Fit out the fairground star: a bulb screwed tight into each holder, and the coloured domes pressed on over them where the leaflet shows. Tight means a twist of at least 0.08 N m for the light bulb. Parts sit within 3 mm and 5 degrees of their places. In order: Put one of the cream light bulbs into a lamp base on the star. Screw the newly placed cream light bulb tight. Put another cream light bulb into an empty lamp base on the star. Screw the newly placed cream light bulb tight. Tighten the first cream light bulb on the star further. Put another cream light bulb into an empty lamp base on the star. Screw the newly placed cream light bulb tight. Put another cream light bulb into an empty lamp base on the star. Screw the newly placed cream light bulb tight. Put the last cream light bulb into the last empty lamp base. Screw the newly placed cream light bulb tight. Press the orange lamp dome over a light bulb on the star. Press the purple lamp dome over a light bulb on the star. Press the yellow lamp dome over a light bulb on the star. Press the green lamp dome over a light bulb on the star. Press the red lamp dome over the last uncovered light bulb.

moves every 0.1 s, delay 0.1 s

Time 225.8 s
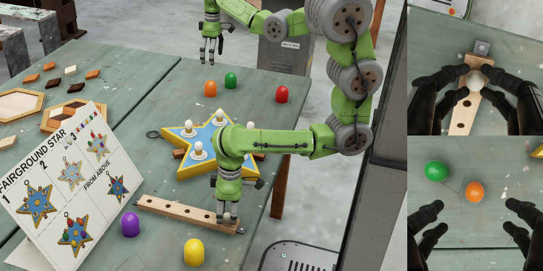C535 R504698665500600501466501406082t518451647i518549647m482549647r482451647e561647615 L513730477500600500487500401010t519512647i518487647m482486647r482514647e589670491

Lt500495500i500505500m500505500r500495500
Lt500495500i500505500m500505500r500495500
Lt500495500i500505500m500505500r500495500
Li500505500m500505500r500495500
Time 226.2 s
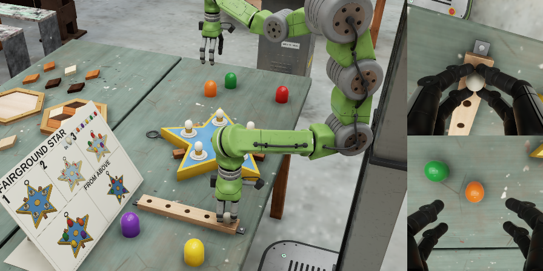C535 R504698665500600501466501406082t518451647i518549647m482549647r482451647e561647615 L513730477500600500487500401000t519507647i518492647m482491647r482508647e589670491

Lt500497498i500506497m500506497r500494497
Lt500492495i500513493m500512493r500488493
Lt500486493i500519490m500519490r500481490
Lt500487494
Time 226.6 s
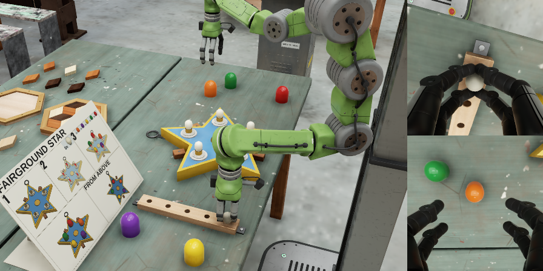C535 R504698665500600501466501406082t518451647i518549647m482549647r482451647e561647615 L513730477500600500487500401000t519505646i518494646m482494645r482506645e589670491

Lm500517492r500483492
hold
hold
Re500494500 L501497499e500492500
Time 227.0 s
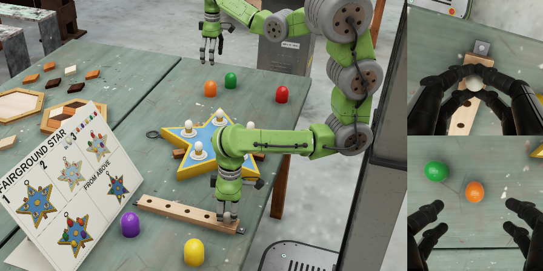C535 R504698665500600501466501406082t518451647i518549647m482549647r482451647e561647615 L513730477500600500487500401000t519505646i518494646m482495646r482505646e589670491

L501493499
L501488499
L501483500501499500500
L501476502501497500500
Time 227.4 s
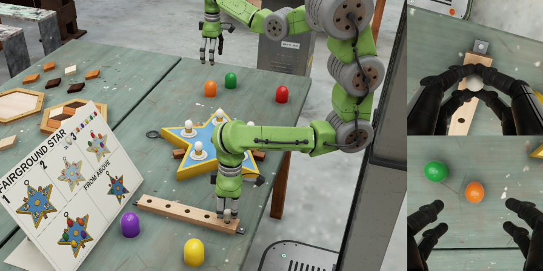C535 R504698665500600501466501406082t518451647i518549647m482549647r482451647e561646615 L513723477500600500488500401000t519505646i518494646m482495646r482505646e589668491

L501472504500495500500t500486493i500520490m500519490r500481490
L503472511500490500500t500485493i500522489m500521489r500479489
L505474519500485500500t499483492i500524487m500524487r500477487
L506480526500482499500
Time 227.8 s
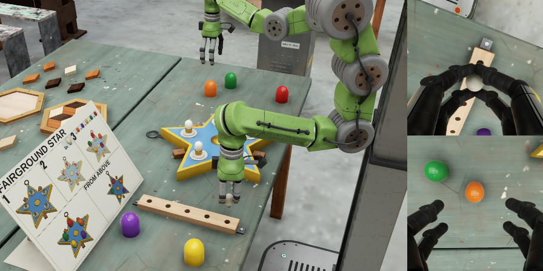C535 R504698665500600501466501406082t518451647i518549647m482549647r482451647e561646615 L514712484500600500506500400000t519504646i518494646m482495646r482505646e590667489

L506487530500481499500t499484491m500523487
L507493533501481500500t500484491
L508497534501482500500
L508498534501482500500
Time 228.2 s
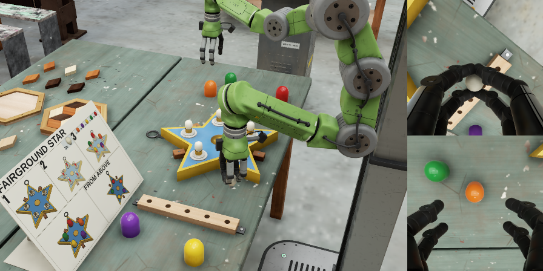C535 R504698665500600501466501406082t518451647i518549647m482549647r482451647e561646615 L517709498500600499534499406000t519504646i518494646m482495646r482505646e590667483

L508499534501481500500
L507500535501481500500
L507500535502481499500
L507500535502481499500
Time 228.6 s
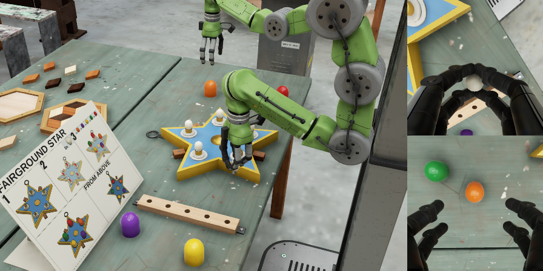C535 R504698665500600501466501406082t518451647i518549647m482549647r482451647e561646615 L519708514500600500559500419000t519504646i518494646m482495646r482505646e585668478

L507500535501481500500
L507501535501482500500
L507501535501481500500
L507501534501481500500
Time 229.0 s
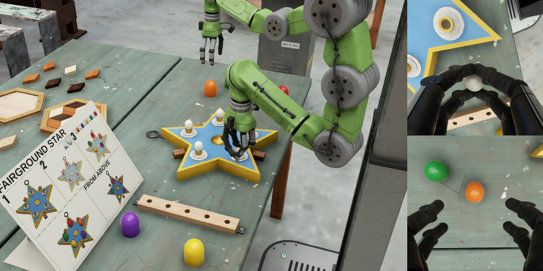C535 R504698665500600501466501406082t518451647i518549647m482549647r482451647e561646615 L522709527499600499577500437000t519504646i518494646m482495646r482505646e577670478

L507502534501482500500
L506504532501484499500
L506506529501487499500
L504510520501491500500
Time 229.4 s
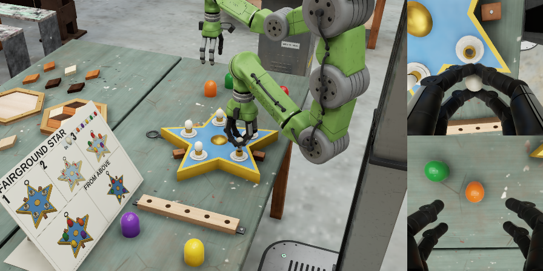C535 R504698665500600501466501406082t518451647i518549647m482549647r482451647e561646615 L524711541500600499590500457000t519504646i518494646m482495646r482505646e570671484

L503513510
L502511503501499500500
L501507499
L500503499t500486493i500521489m500520490r500480490
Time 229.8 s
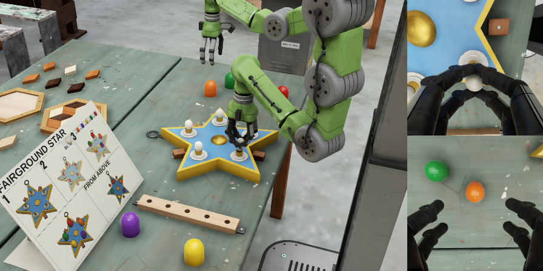C535 R504698665500600501466501406082t518451647i518549647m482549647r482451647e561646615 L525715544500600500592500460000t519504646i518494646m482495646r482505646e570671484

L500501499501500500500t500489494i500518491m500516492r500483492
hold
hold
L499499500500495500500
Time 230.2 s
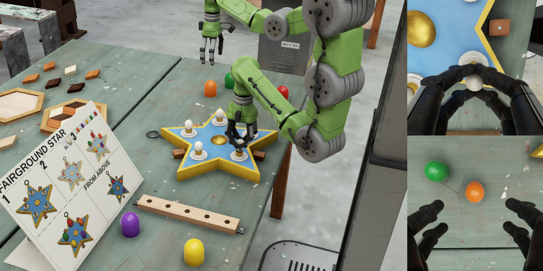C535 R504698665500600501466501406082t518451647i518549647m482549647r482451647e561646615 L525716544500600500592500461000t519504646i518494646m482495646r482505646e570671484

L498500501500490500500
L499500501500489500500
L500500500500490500500
L501501500500494501500
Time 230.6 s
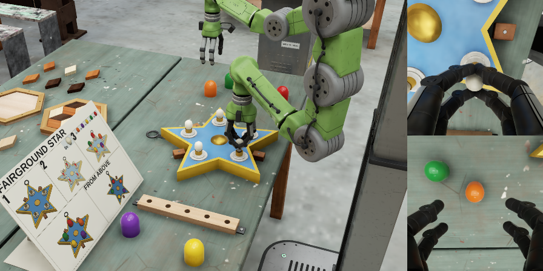C535 R504698665500600501466501406082t518451647i518549647m482549647r482451647e561646615 L524716545500600500597500475000t519504646i518494646m482495646r482505646e569671485

L501502499
L501502499
L501502499
L501501499
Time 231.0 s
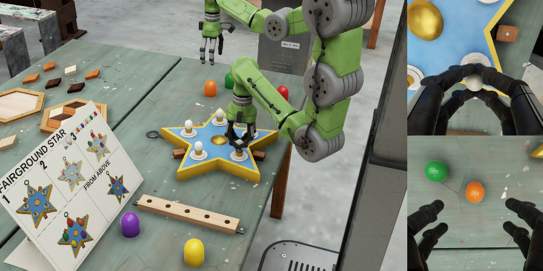C535 R504698665500600501466501406082t518451647i518549647m482549647r482451647e561646615 L524717545500600500597500476000t519504646i518494646m482495646r482505646e569672484

L501501499
L501501499
L501501499
hold
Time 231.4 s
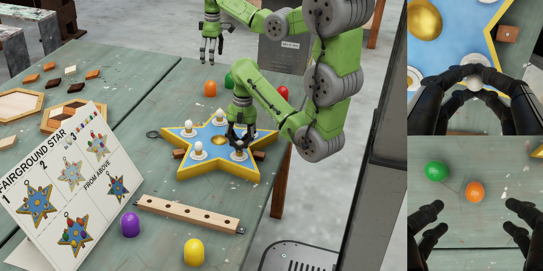C535 R504698665500600501466501406082t518451647i518549647m482549647r482451647e561646615 L525717545499600500597501476000t519504646i518494646m482495646r482506646e569672484

hold
L501500499500508500500
L501500499500519500500
L501501499500533500500m500517491
L501501499500545500500
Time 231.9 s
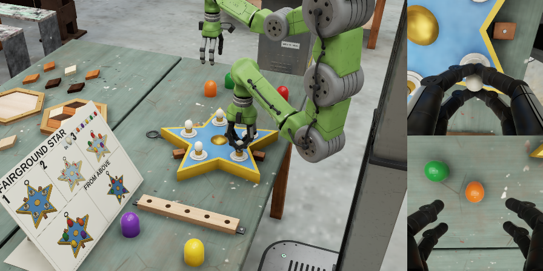C535 R504698665500600501466501406082t518451647i518549647m482549647r482451647e561646615 L525717545500600500590500457000t519504646i518494646m482495646r482506646e570671484

L501500499500550500500t499487493i500521489m500519490r500480490
L501500499500551499500t499485492i500523488m500522488r500478488
L501500499500552499500t499484491i500525486m500523486r500476486
L501500499500552500500t500484491
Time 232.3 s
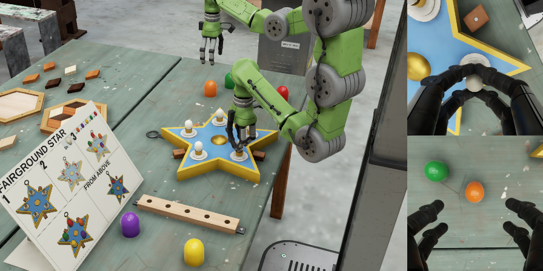C535 R504698665500600501466501406082t518451647i518549647m482549647r482451647e561646615 L525718545500600500537500407000t519504646i518494646m482495646r482505646e570671484

L501500500500551500500m500523487
L501500499500551500500
L501500499500552500500
L501500499500552500500
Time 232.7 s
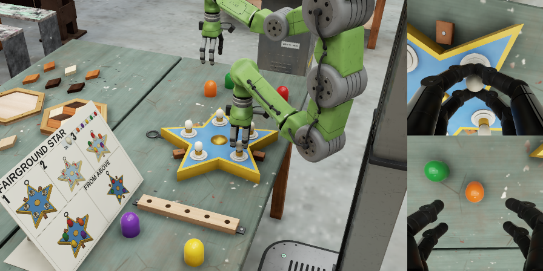C535 R504698665500600501466501406082t518451647i518549647m482549647r482451647e561646615 L525718545500600500460500408000t519504646i518494646m482495646r482505646e570671484

L501500499500551500500
L501501499500551500500
L501500499500552500500
L501500499500552500500
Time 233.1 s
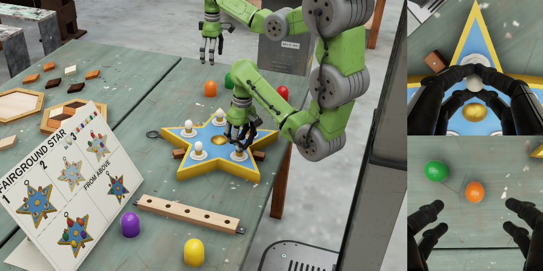C535 R504698665500600501466501406082t518451647i518549647m482549647r482451647e561646615 L525718545500600499407500463000t519504646i518494646m482495646r482505646e570670484

L501501499501551500500
L501500499501551500500
L501500499500551500500e499503501
L501501499500552500500
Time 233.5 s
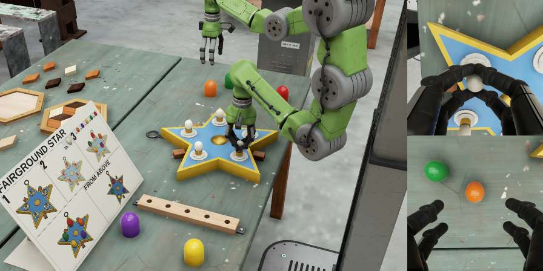C535 R504698665500600501466501406082t518451647i518549647m482549647r482451647e561646615 L525718545500600500408500540000t519504646i518494646m482495646r482505646e570670484

L501500499500552500500
L501500499500551500500
L501500499500551500500
L501500499501552500500
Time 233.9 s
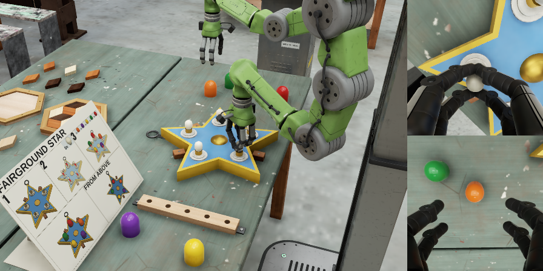C535 R504698665500600501466501406082t518451647i518549647m482549647r482451647e561646615 L525718545500600499463501593000t519504646i518494646m482495646r482505646e569670484

L501501499501552500500
L501501499500551500500
L501500499500552501500
L501501499501551500500
